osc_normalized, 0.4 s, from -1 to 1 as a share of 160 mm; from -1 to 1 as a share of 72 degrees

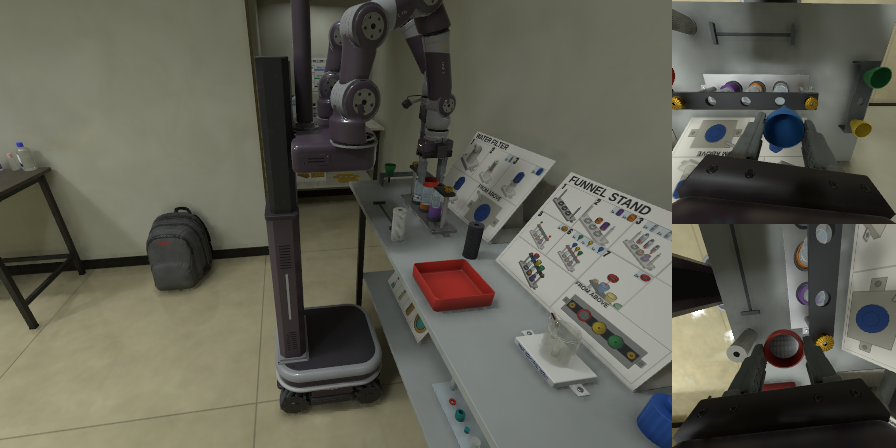R 324 -130 188, 0 0 -100, 100 9 0, 52. L 384 84 254, 0 1 -100, 17 99 1, 50. Base. Camera -114 -1056 533, 13 88 -46, 99 -14 0

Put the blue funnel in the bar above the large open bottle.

[0.001, 0.002, 0.000, 0.000, 0.000, 0.000, 0.11, -0.004, -0.037, -0.115, 0.000, 0.000, 0.000, 0.14, 0.000, 0.000, 0.000]
